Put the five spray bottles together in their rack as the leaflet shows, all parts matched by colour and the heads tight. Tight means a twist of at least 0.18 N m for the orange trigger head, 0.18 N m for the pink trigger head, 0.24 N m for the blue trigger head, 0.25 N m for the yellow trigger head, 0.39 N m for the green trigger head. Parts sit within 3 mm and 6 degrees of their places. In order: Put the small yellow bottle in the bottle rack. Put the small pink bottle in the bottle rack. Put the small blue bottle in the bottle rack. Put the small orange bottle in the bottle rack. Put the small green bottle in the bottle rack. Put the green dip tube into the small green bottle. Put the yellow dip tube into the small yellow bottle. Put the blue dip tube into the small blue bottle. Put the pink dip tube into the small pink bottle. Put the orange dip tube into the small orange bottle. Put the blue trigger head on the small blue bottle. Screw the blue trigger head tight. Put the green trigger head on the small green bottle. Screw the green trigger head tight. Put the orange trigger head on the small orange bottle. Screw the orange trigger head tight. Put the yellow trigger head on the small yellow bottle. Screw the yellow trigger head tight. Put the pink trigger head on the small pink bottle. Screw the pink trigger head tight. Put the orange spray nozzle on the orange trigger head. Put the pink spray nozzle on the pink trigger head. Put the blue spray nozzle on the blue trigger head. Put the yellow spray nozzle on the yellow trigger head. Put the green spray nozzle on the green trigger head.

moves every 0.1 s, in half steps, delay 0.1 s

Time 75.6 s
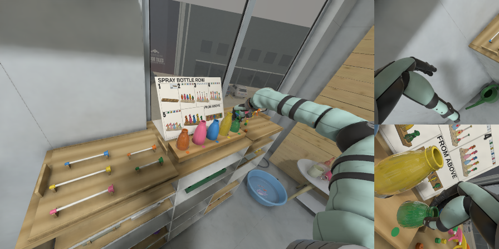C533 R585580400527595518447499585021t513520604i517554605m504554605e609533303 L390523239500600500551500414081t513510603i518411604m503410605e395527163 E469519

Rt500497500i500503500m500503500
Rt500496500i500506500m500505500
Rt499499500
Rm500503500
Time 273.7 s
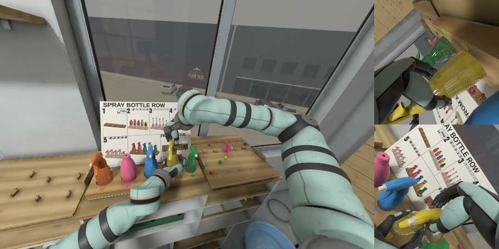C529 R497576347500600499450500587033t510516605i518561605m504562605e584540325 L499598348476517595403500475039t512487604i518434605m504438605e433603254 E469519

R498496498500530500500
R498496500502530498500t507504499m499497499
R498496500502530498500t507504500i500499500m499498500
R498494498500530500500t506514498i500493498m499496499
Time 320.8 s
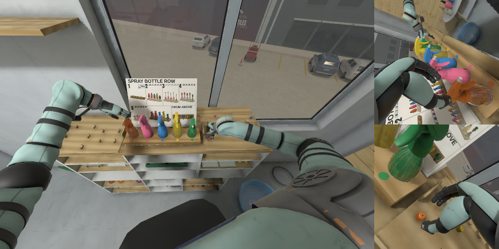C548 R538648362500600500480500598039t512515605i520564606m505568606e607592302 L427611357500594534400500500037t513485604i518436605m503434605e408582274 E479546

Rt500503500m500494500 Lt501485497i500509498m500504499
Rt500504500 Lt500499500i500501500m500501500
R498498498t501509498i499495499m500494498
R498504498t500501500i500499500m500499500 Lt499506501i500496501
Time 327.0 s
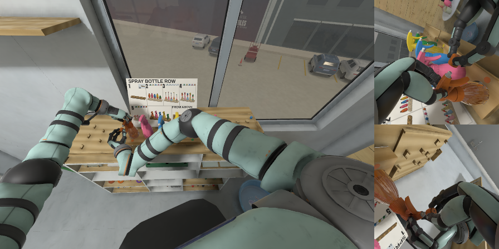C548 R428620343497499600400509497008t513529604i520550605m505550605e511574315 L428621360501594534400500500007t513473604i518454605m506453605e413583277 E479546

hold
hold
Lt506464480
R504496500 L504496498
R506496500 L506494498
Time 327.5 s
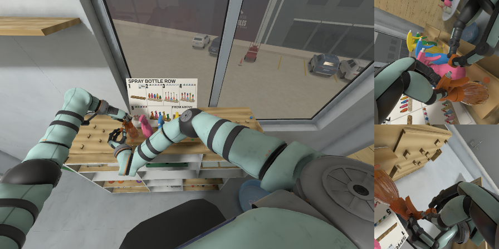C548 R428620343497500600400509497008t513529604i520550605m505550605e511574316 L428621360501594534400500500007t513473604i518454605m506453605e413583277 E479546

hold
hold
hold
R500498504
R498498508500502500500
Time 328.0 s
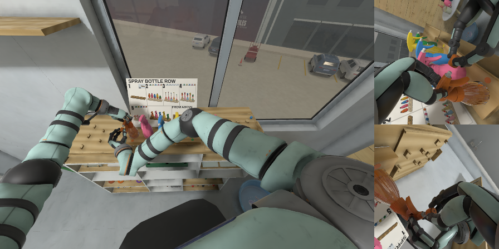C548 R428620343497500600400509497008t513529604i520550605m505550605e511574316 L428620360500594534400500500007t513473604i518454605m506453605e413583276 E479546

R498496510
R500496510
R502498510 L502496496
R504496508
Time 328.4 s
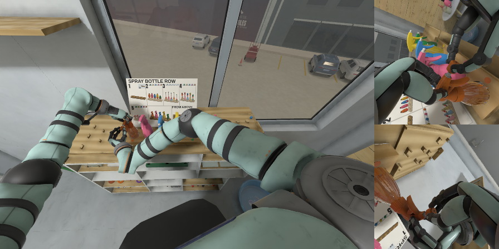C548 R427620346498500600400509498008t513529604i520550605m505550605e510574315 L428620360500594534400500500007t513473604i518454605m506453605e413583276 E479546

R504496508 L502496494t507464480m498514493
R504496510 L504496492
R504496510
R504494510 L502496494
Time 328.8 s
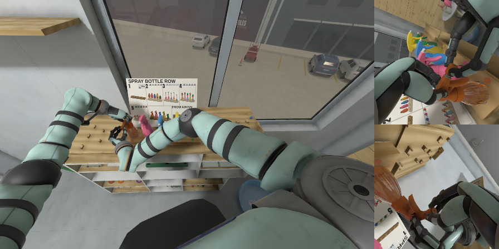C548 R427620347497500600400509497008t513529604i520550605m505550605e511574316 L428620360500594534400500500007t512473604i518454605m505453605e413584276 E479546

R504494510 L502496494
R504496508500502502500 L502496494
R504498508
R504498508500500500500
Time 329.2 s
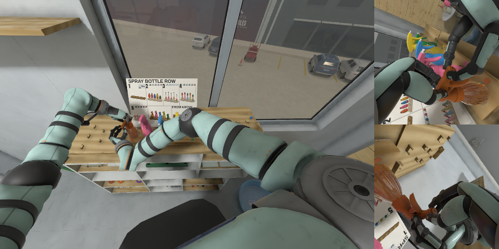C548 R427620348498500600400508498008t513529604i520550605m505550605e511574315 L428620360501594534400500500007t512473604i518454605m505453605e413584276 E479546

hold
hold
R504496504 L502496496
R504496500 L502496500t507471486i498519490m499510494
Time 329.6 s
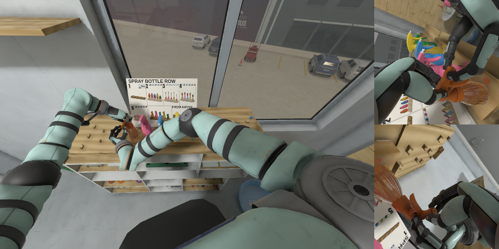C548 R427620348497500600400509497008t512529604i520549605m505550605e511574316 L428620360501594534400500500007t512473604i518454605m505453605e413584276 E479546

R504496496 Lt502489497i499507497m500503498
R504496494 L504496500t499500500i500499500m501499500
Lt499501500i500499500m501499500
R502498498 Lt499502500i500499500m501498500
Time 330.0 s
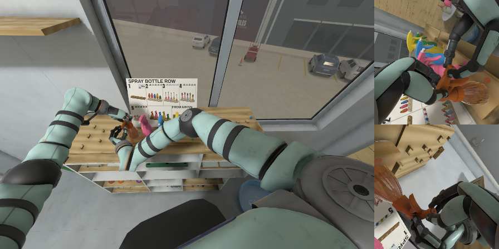C548 R427620348498500600400509498008t512529604i520550605m505550605e511574316 L428620360500594534400500501009t513474604i518453606m504452605e413583276 E479546

Li500498500m500498500
R502496498 Lt499504499i500493499m500494500
Lt499509500i500488500m500489500
R504496500 Lt500509500i500488500m499489500
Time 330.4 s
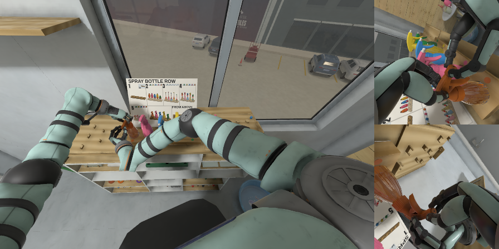C548 R427620348498500600400509498008t512529604i520550605m505550605e511574316 L428620360500594534400500500015t513477604i518450605m505449605e413583277 E479546

Lt500505500m499493500
hold
hold
hold
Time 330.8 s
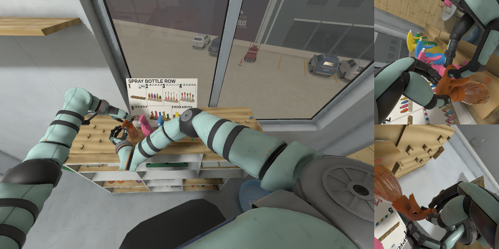C548 R427620348498500600400509498008t512529604i520550605m505550605e511574316 L428620360500594534400500500033t512484604i518438605m504438605e413583277 E479546

R504498498502496500500
R508498498502492498500 Lt500499500
R508498498502494498500
R506500498502496500500
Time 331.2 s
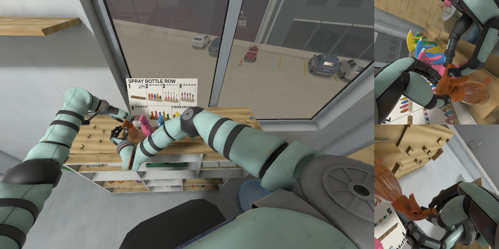C548 R428620348494499600401510494008t512529604i520550605m505550605e512573317 L428620360500594534400500500033t512484604i518438605m504438605e413583277 E479546

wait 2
Rt501509497i499494498m500495498
Rt500503499i500498499m500498499
Rt500499500i500501500m500501500
Rt500499500i500502500
Rt500499500i500502500m500502500
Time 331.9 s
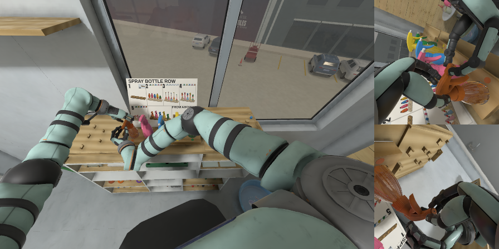C548 R428621348493499600401510493012t512527604i520551605m505551605e512573317 L428620360500594534400500500033t512483604i518438605m504438605e413583277 E479546

Rt500498500i500502500m500503500
Rt500494500i500506500m500506500
Rt500490500i500509500m500510500
Rt501492500i500508500m500507500
Rm501504500
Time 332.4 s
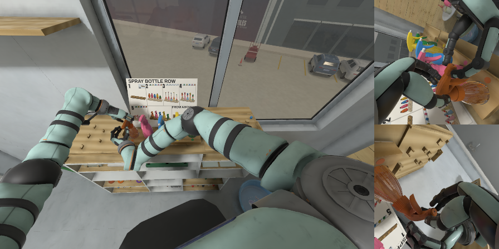C548 R428621348493499600401510493026t512520604i520558605m505559605e512573317 L428620360500594534400500500033t512483604i518438605m504438605e413583277 E479546

hold
hold
R504496496t500501500 L502494496
R504496490t500506500i500498500m500498500e496496498 L502488494
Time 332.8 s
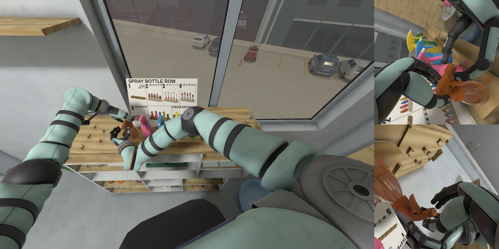C548 R428621347493499600401510493031t513517604i520561605m506561605e512573317 L428620360500594534400500500033t512483604i518438605m504438605e413583276 E479546

R505498480t500501500i500499500m500499500 L504480492
R515500464498502504500t500504500i500497500m500497500 L506464488
R531502453494506508500t500498500i500499500m499500500 L512450484
R553506449490514512500i500501500m500501500e530536507 L532446487
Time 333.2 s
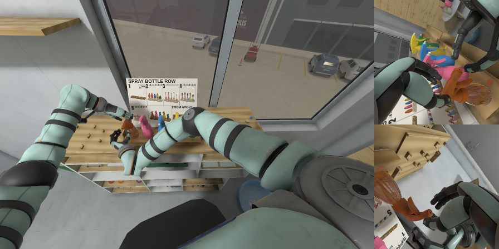C548 R432622340495501600400507495026t513521604i520559605m505559605e515576318 L429613358500594534400500500033t512483604i518438605m504438605e411583275 E479546

R575512450488520518500i500501500m500501500e544552507 L554452491
R589514462487522522500e560562504 L574466494
R597516473485524522500e572564502 L584478498
R602518485485524522500e578562500 L568486498
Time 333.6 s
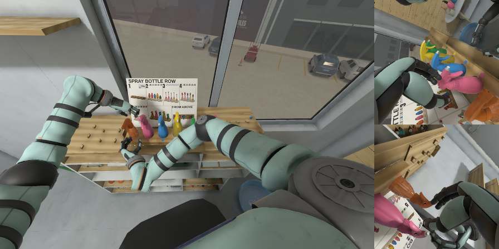C548 R450626332509514599401492510029t513519604i520560605m505560605e527588320 L444606358500594534400500500033t512483604i518438605m504438605e413583276 E479546

R604518495487526522500e584558496 L544490497
R604518501487526522500e588552492 L522494495
R604518501487524524500e590546488 L506496496
R604518499487526522500e592540484
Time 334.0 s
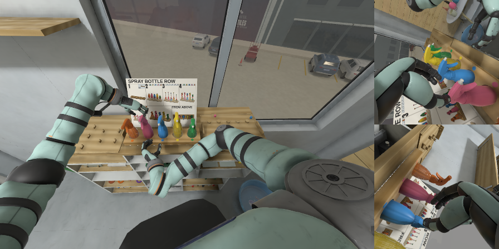C548 R470630332521528594406480527029t513519604i520560605m505560605e542597319 L449605357500594534400500500033t512483604i518438605m504438605e415584277 E479546

R606518499485526522500e591534478
R606518501485524522500e593526476
R606516501485524522500e593518472
R606514501485526522500e593510470
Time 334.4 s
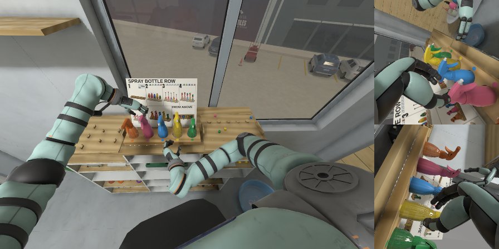C548 R497635333532547582419469549029t513519604i520560605m505560605e568605315 L449605358500594534400500500033t512483604i518438605m504438605e415584277 E479546

R606514501487526522500e593500470
R606514501487524522500e593490470
R606512501485524522500e591480470
R606512501485524522500e589468470
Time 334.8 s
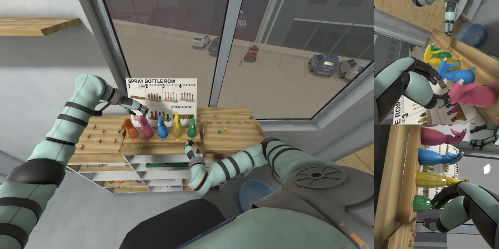C548 R520639334537563569436464567029t513519604i520560605m505560605e589602308 L449605358500594534400500500033t512483604i518438605m504438605e414584277 E479546

R604512503485524522500e583458472
R590510518485524520500e570450480
R575508538485524520500e550446493
R554506565483524522500e530444509
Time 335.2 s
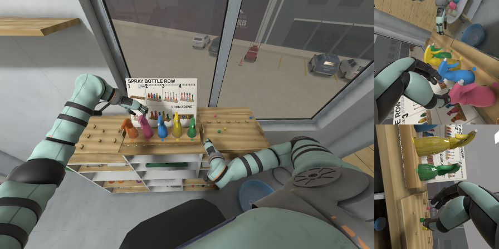C548 R539642338536575555453464580029t513519604i520560605m505560605e603594305 L449605358500594534400500500033t512483604i518438605m504438605e414584277 E479546

R536506587483524522500e511450522
R525502599485524522500e499456528
R523502601485524522500e493462528
R523500603485522522500e487468528
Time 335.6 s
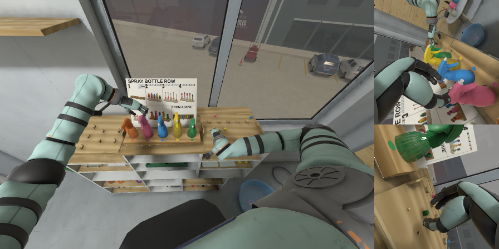C548 R546645358531587538475470592029t513519604i520560605m505560605e607583309 L449605358500594534400500500033t512483604i518438605m504438605e414584277 E479546

R521500603485522522500
R521502603483522524500
R521502603483522524500
R523502603485522522500
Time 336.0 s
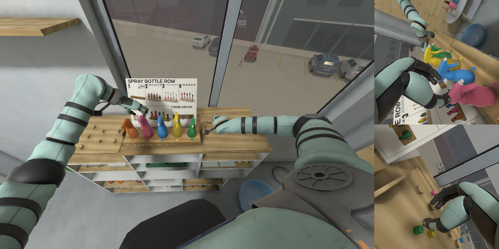C548 R550647381520596520496480598029t513519604i520560605m505560605e603578314 L449605358500594534400500500033t512483604i518438605m504438605e414584277 E479546

R523504603485522522500
R521504597485522520500
R518502590486520518500
R514500566490514514500
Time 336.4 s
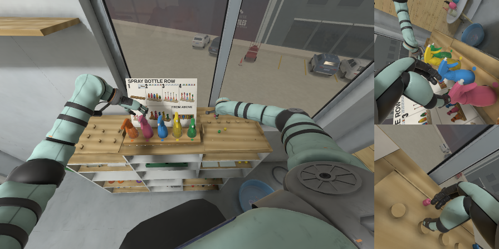C548 R555648406504600503518496598029t513519604i520560605m505560605e588579323 L449605357500594534400500500033t512483604i518438605m504438605e414584277 E479546

R509500540494508510500
R502498516498504504500
R498498502
hold
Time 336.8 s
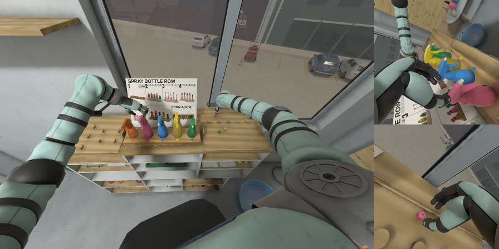C548 R556649412499600500522500598029t513519604i520560605m505560605e582580325 L449605357500594534400500500033t512483604i518438605m504438605e414584277 E479546

hold
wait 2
R498496496 L498498498
R496494494 L496498496
R496494494
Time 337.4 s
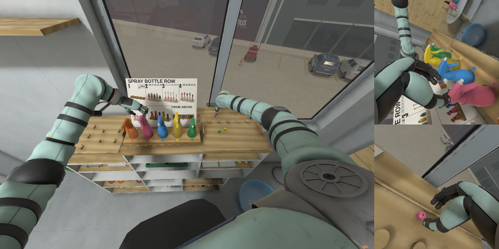C548 R556649412500600500522500598029t513519604i520560605m505560605e581580325 L449605357500594534400500500033t512483604i518438605m504438605e414584277 E479546

hold
hold
R498512496 L498508500
R496528496t500502500i500498500m500498500 L498520504
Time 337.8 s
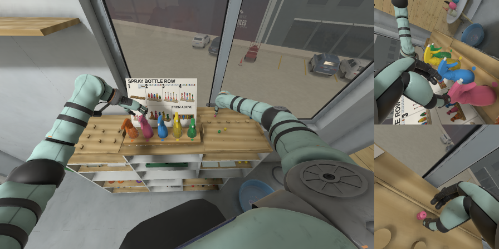C548 R555649412500600500522500598029t513519604i520560605m505560605e582580325 L449605357500594534400500500033t512483604i518438605m504438605e414584277 E479546

R494530496t500504500 L498530508
R498522496t500502500 L498534512t500498500i500502500m500502500
R498510496t500504500i500498500m500498500 L498526508t501492499i499505499m500503499
Rt500501500m500498500 L500516502t500499500i500502500m500502500
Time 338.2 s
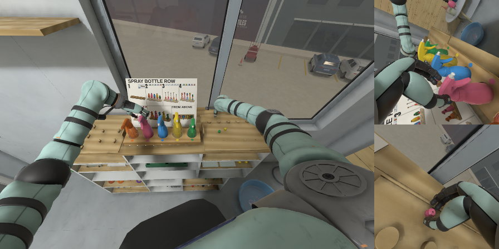C548 R555656412500600500522500598024t513521604i520558605m505558605e578583325 L448613360500594534400500501031t512482604i518439605m504439605e417585277 E479546

R500496494t500504500i500495500m500495500 L500506498t500497500i500505500m500505500
Rm500495500 L498498498502500502500t500498500
R498496496t500504500i500495500m500495500 Lt500497500i500505500m500505500
Rt499503500i500495500m500495500 Lt500497500i500505500m500505500
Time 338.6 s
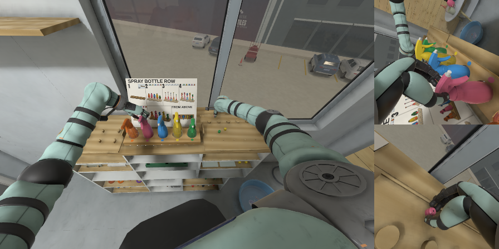C548 R555656412500600500522500598016t513525604i520554605m505553605e578584325 L448614361500594535400499501022t513478604i518444605m504444605e418586278 E479546

Rt499503500i500495500m500495500 Li500505500m500505500
Rt500504500i500495500m500495500 Lt500497501i500505500m500505500
Rt500501500i500499500m500499500 Li500505500m500505500
Rt501507498i499498499m500498498 Lt500496500i500505500m500505500
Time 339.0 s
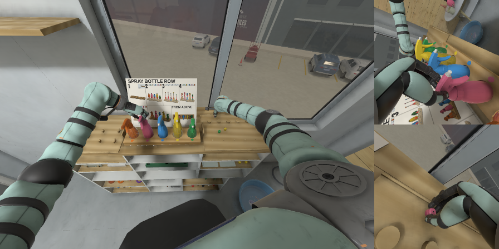C548 R555656412500600500522500598011t513526605i520549606m505549606e578584325 L448614361500594535400499501012t513475605i518451605m504450605e418585278 E479546

Rt501512496i499495498m500495497 Li500505500m500501500
Rt501515495i499494498m499494497 L500498496t500496499i500502499m500501499
Rt501513495i499493497 Lt501481494i499510495m500506497
Rt501513496i498492497m499492497 Lt504468485i498519490m500511494
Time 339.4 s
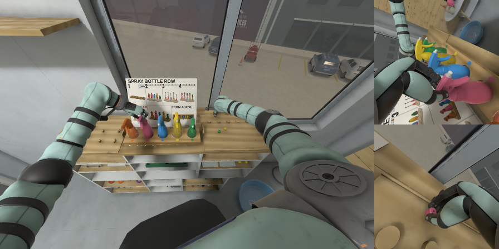C548 R555656412500600500522500598008t513529604i521549605m505550605e578584325 L449614361500594535400499500010t513475605i518453606m504451605e418586278 E479546

Rm500492497 Lt505462479i498524487m501514493
R500494496t501508498i499495499m500495498 Li498524487
R500484496t501509497e500488504
R498472494500500498500 Lm496514493
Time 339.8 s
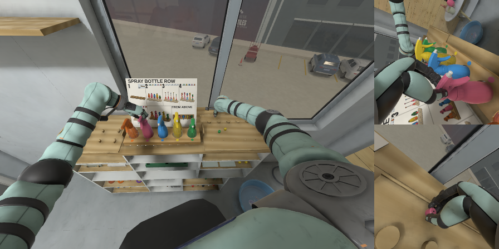C548 R555655412500600500522500598008t513528604i520549606m505549605e578582325 L449615361500594535400499500007t513472604i518454605m508452605e418586278 E479546

R498460484502498498500
R493454468502496498500
R490458442504496494500t501510497i498494498
R486466416506494492500t501512497m500494498
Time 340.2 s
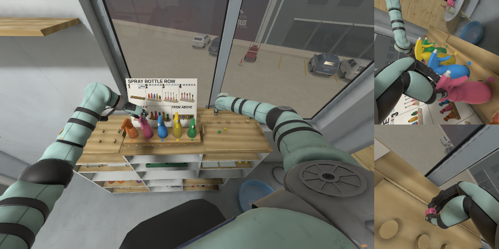C548 R554647405503600502520497598008t513528604i520549606m505549605e589577323 L449615361500594534400499501007t512472604i517454605m500453605e418586277 E479546

R483472398506492492500t501513496i498493497m500494497
R481478392504490492500m500493497 L498496496
R479480391504490490500
R479480391506490490500e535484477
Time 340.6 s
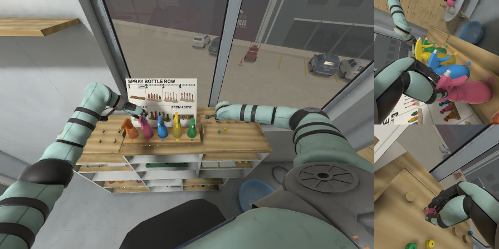C548 R551643382509599508512491599008t513528604i520549605m505549605e602573316 L448615361500594534400499501007t513472604i517453605m500453605e418586278 E479546

R481480390506490490500e529486479
R481482388504490490500e523496479
R481480388504492490500e516502484
R479480389506492490500
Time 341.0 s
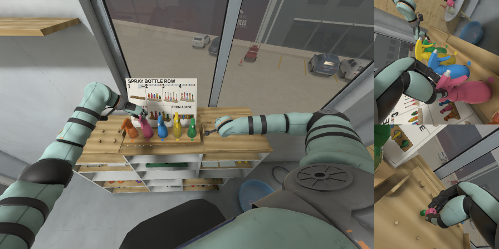C548 R548639358515598514504485599008t513528604i520549605m505549605e608571311 L448615361500594534400499501007t513472604i517453605m500453605e418586278 E479546

R477482393506490490500
R473482399506490490500
R456484417506490490500
R435484444506490490500e444574515
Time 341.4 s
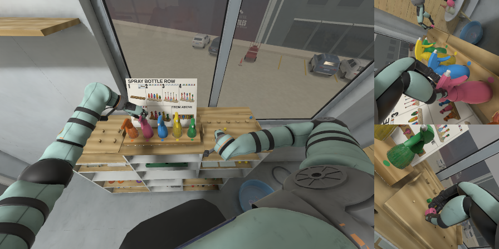C548 R542635337520596521495480598008t513528604i520549605m505549605e607580310 L448615361500594534400499501007t513472604i517453605m500453605e418585278 E479546

R411486468506492488500e419586526
R396486487506492488500
R388486495508490490500e390598499
R390486495510488490500e387598477 Lt504463479i499525486
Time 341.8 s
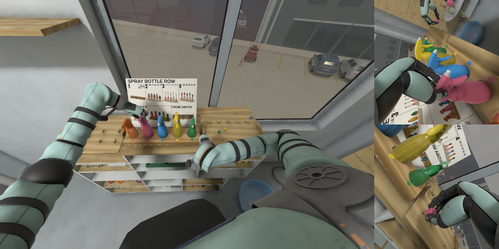C548 R521632333526593527487476596008t513528604i520549605m505549605e586601312 L448615361500594534400499500006t513472604i517453605m500453605e418585278 E479546

R398484493512484486500e391580473
R404482493515480480500e400546487
R412480494521472471500e414512506
R420478494525464465500t500513495m500494497e433488524
